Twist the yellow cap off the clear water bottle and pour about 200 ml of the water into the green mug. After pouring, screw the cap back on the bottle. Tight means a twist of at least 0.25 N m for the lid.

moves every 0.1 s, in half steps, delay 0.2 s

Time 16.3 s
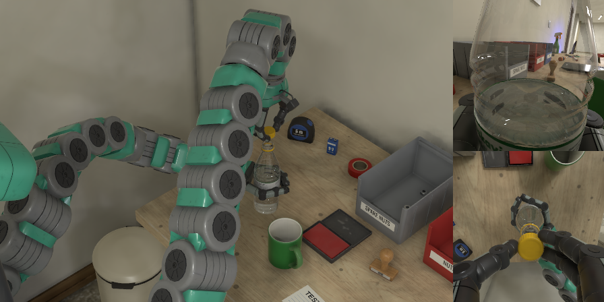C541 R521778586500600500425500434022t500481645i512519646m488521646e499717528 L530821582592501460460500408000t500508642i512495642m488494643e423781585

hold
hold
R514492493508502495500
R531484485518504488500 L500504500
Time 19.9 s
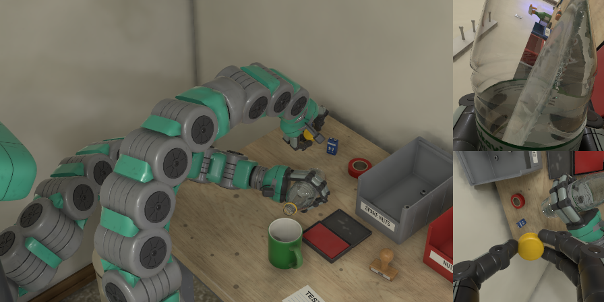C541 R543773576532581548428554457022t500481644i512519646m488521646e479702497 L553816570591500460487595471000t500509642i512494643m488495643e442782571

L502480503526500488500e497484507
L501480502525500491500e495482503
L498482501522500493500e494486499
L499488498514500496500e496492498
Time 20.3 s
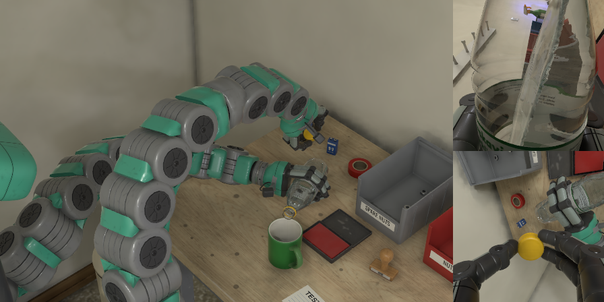C541 R543773576532581548428554457022t500481644i512519646m488521646e479702497 L553813571591500460495599489000t500509642i512496642m488496642e442781572

Le498496501
L500498500502500499500
L500498500502500499500
L500498500503500501500
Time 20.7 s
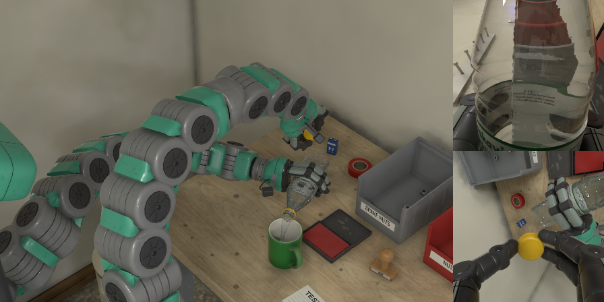C541 R543773576532581548428554457022t500481644i512519646m488521646e479702497 L553810571591500460500600500000t500509642i512496641m488496641e441779571

L500498500503500501500
L500498500503500501500
L500498500503500501500
L500496500
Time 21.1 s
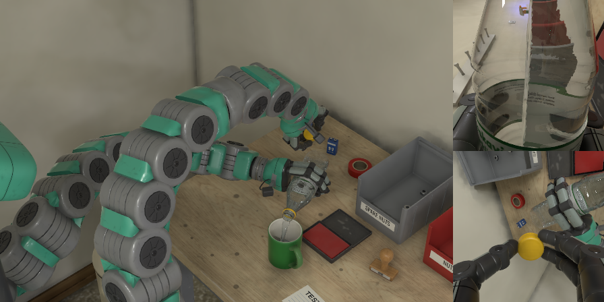C541 R543773576532581548428554457022t500481644i512519646m488521646e479702497 L553810571591500460500600501000t500509642i512496641m488496641e441779571

L499496498502500499500
L499498498503500498500
L500498500
L500496500503500501500
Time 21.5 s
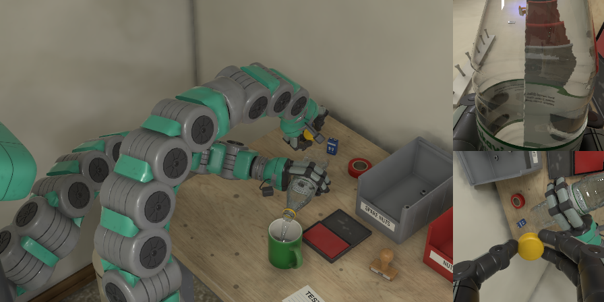C541 R543773576532581548428554457022t500481644i512519646m488521646e479702497 L553809571591500460501600503000t500509642i512496641m488496641e441778571

L500496500503500501500
L500496500503500501500
L500496500
L500496500502500499500
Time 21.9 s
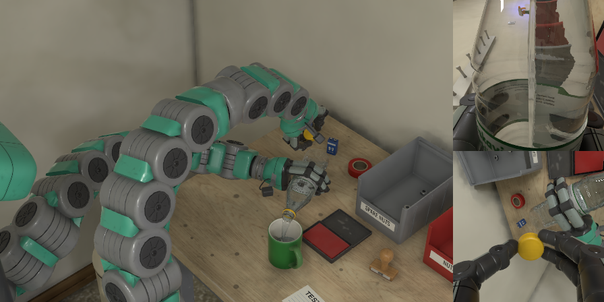C541 R543773576532581548428554457022t500481644i512519646m488521646e479702497 L553809571591500460502600505000t500509642i512496641m488496641e441778571

L500496500503500498500
hold
L499496498503500501500
hold
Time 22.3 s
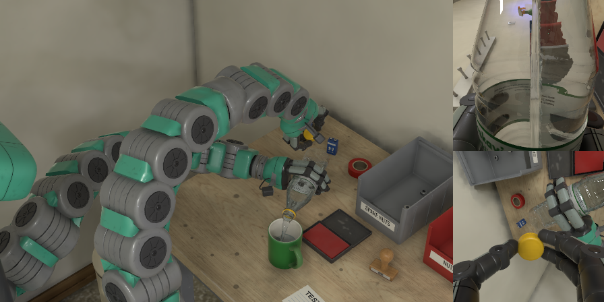C541 R543773576532581548428554457022t500481644i512519646m488521646e479702497 L553808571591500460503600506000t500509642i512496641m488496641e441778571

L500496500502500499500
hold
hold
hold
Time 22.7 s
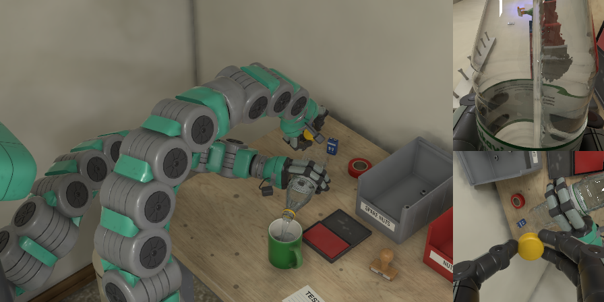C541 R543773576532581548428554457022t500481644i512519646m488521646e479702497 L553808571591500460503600508000t500509642i512496641m488496641e441777571

hold
hold
hold
hold
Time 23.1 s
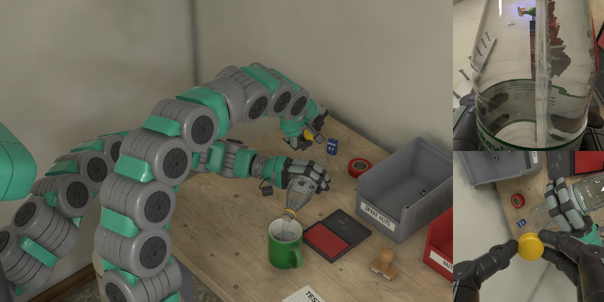C541 R543773576532581548428554457022t500481644i512519646m488521646e479702497 L553808570591500460504600508000t500509642i512496641m488496641e441778571

hold
hold
L500502500498500501500
L501512502487500506500
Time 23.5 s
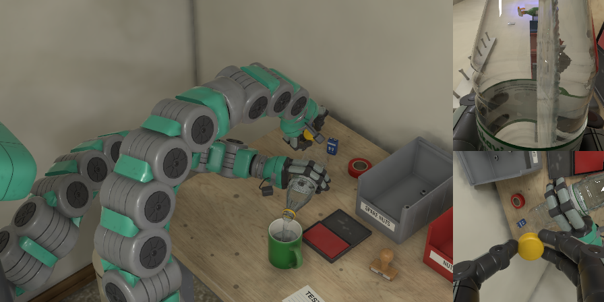C541 R543773576532581548428554457022t500481644i512519646m488521646e479702497 L553808570591500460504600508000t500509642i512496641m488496641e441777571

L502524503474500512500
L501530502469500515500
L498530501468500516500
L498524497468500516500
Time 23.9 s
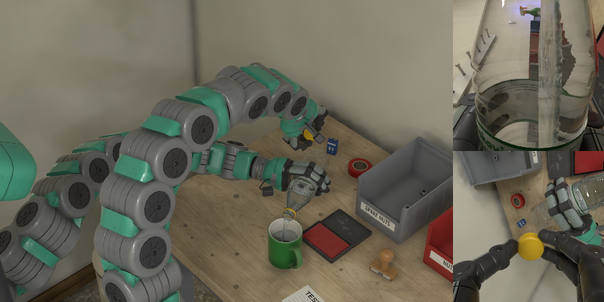C541 R543773576532581548428554457022t500481644i512519646m488521646e479702497 L553810571591500459500600498000t500509642i512496641m488496641e442779571

L498518494469500515500
L497514495474500512500
L497510495481500508500
L499504496491500504500
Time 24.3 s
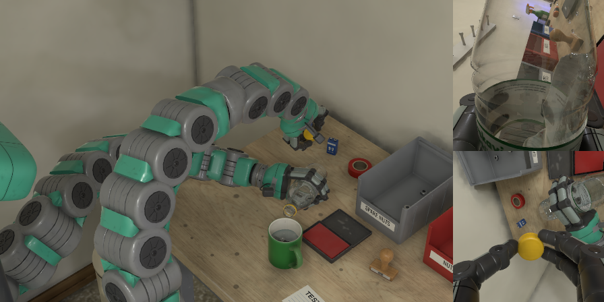C541 R543773576532581548428554457022t500481644i512519646m488521646e479702497 L553816570592500460488596474000t500509642i512496641m488496641e442781573

hold
hold
hold
hold
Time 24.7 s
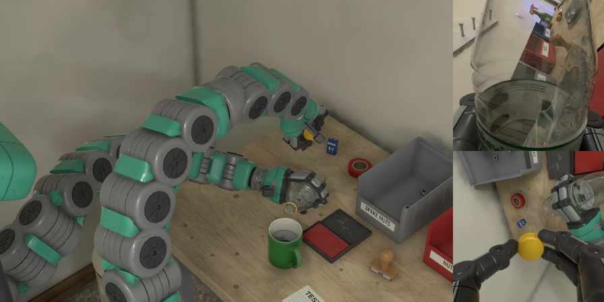C541 R543773576532581548428554457022t500481644i512519646m488521646e479702497 L552817569592500460485593466000t500509642i512496641m488496641e442782573

hold
hold
hold
hold
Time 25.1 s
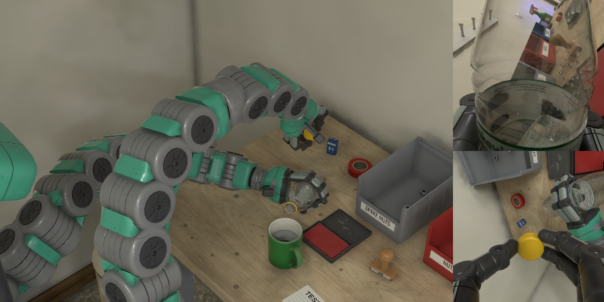C541 R543773576532581548428554457022t500481644i512519646m488521646e479702497 L552817570592500460485593466000t500509642i512496641m488496641e442782573

hold
hold
hold
hold
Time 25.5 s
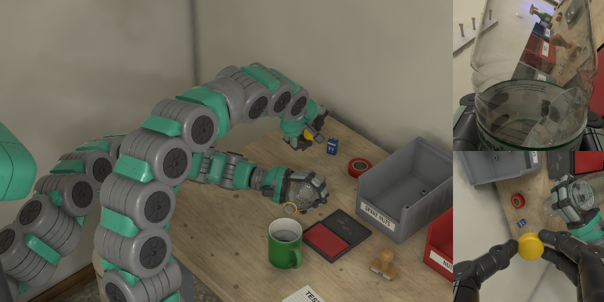C541 R543773576532581548428554457022t500481644i512519646m488521646e479702497 L552817570592500460485593466000t500509642i512496641m488496641e442782573

hold
hold
hold
hold
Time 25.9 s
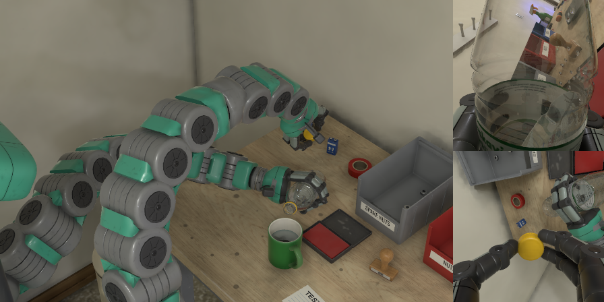C541 R543773576532581548428554457022t500481644i512519646m488521646e479702497 L552817570592500460485593466000t500509642i512496641m488496641e442782573

hold
L495496503493500504500
L488492508484500508500
L483486511476500511500
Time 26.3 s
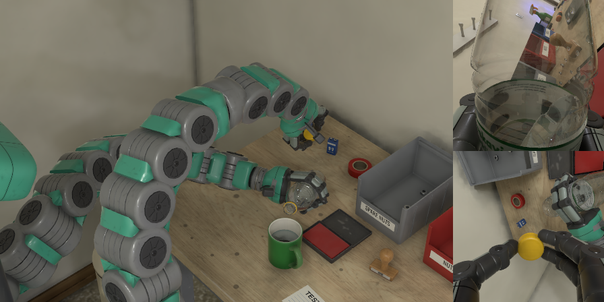C541 R543773576532581548428554457022t500481644i512519646m488521646e479702497 L552817570592500460485593466000t500509642i512496641m488496641e442782573

L481484510471500514500
L477484513467500515500
Rt500514495m500485494 L477484513467500515500
L476484511467502515500
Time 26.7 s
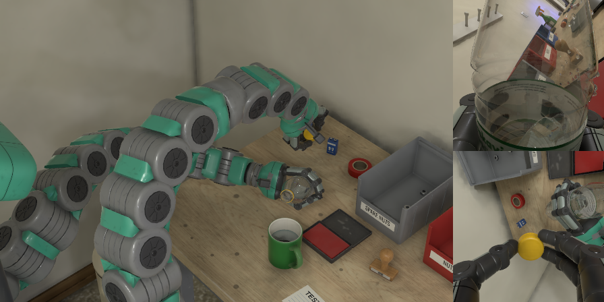C541 R543773576532581548428554457022t500481644i512519646m488521646e479702497 L549814572592500460478584451000t500509642i512496641m488496641e439778575

L477484513467502515500
L477486515469500515500
L476490514469500515500
L476492514467502515500
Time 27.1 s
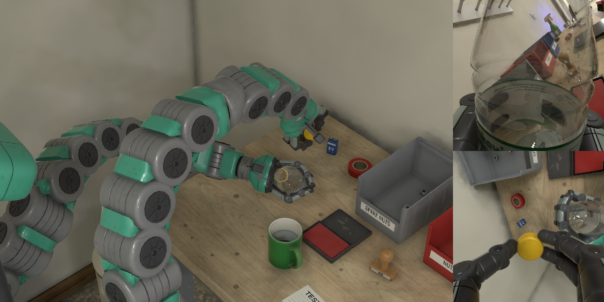C541 R543773576532581548428554457022t500480645i512519646m488520646e479702497 L544811574592500460470566431000t500509642i512496641m488496641e434775579

R498500501498500501500 L476496514467502515500
R486498507493498504500 L476498514468500514500
R471498514486498507500e506496520 L474500515467500515500
R455502520477496513500e516496532 L474502515468500516500
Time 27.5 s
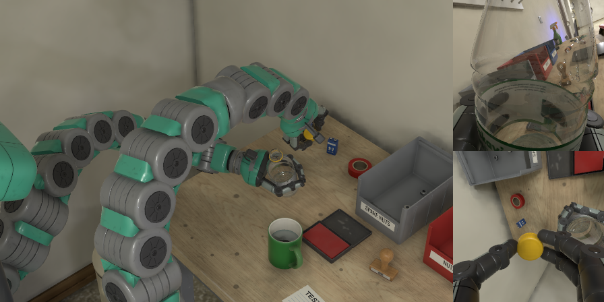C541 R543773576532582548428554457022t500480645i512519646m488520646e479702497 L539809577592500460464543417000t500509642i512496641m488496641e429772582

R449500529473494518500t500517493i500489496m500485494e521500551 L476506514469502515500
R451506527470494520500t500520491i500486495m500483493 L477516513471502514500
R457508526468492521500t500522490i500484494m500481493 L480526513473500513500
R462514523468492521500t500523489m500480492 L488538508481500508500
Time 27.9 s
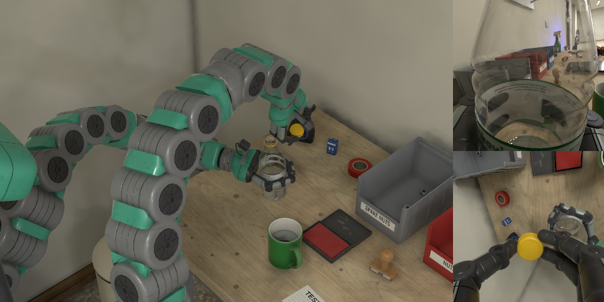C541 R534773580523590536425540448022t500480645i512518646m488520646e481702504 L533810580592500460460517410000t500509642i512496641m488496641e425771585

R465516520470494520500 L496544505491500504500
R469518518473494518500 L499536503
R474516515475494516500 L500522500
R482510509482496512500 L499512498
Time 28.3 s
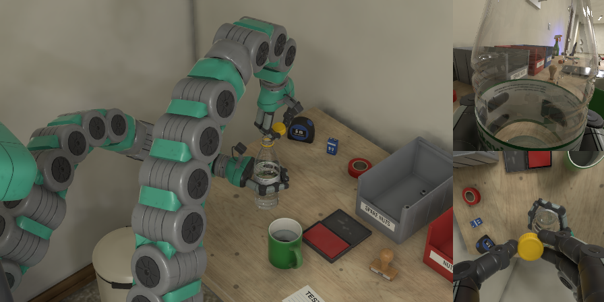C541 R525775584509599514424516437021t500481644i512518646m488520645e488706519 L530818582592500460460501408000t500509642i512496641m488496641e424776587

R492510505488498508500 L500508500
Rt500520491i500485494m500482493
Rt500515494i500489496m500486495 L500508500498500501500
R500502500
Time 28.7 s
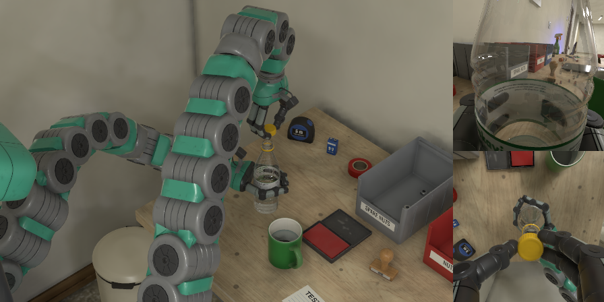C541 R521777586501600501425501434021t500481644i512518646m488520645e494712529 L530821582592500460460501408000t500509642i512496641m488496641e425778587

hold
R500504500
R499514503
R499526506
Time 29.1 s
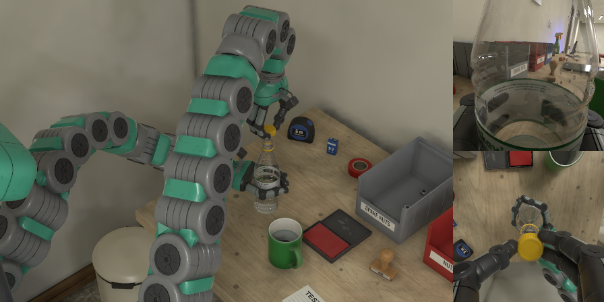C541 R521777586500600500425500434022t500480645i512519646m488520646e495712529 L530821582592501460460500408000t500509642i512496641m488496641e425778587

R498530504
R498528501
R501520502t500517493m500485495
R500516500t500516494m500486495
